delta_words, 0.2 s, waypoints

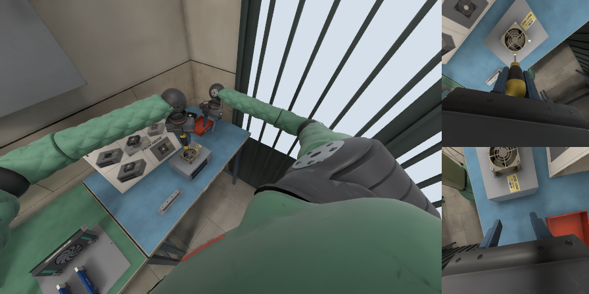R -71 608 654, -25 91 -34, -81 0 58, 60. L -166 508 458, 0 100 0, 100 0 -4, 29. Base. Head -38 50. Camera 771, 0 77 64, 100 0 0

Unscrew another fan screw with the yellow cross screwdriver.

R right 0 L right 1 down 1 cw 27 close 29 B500500500
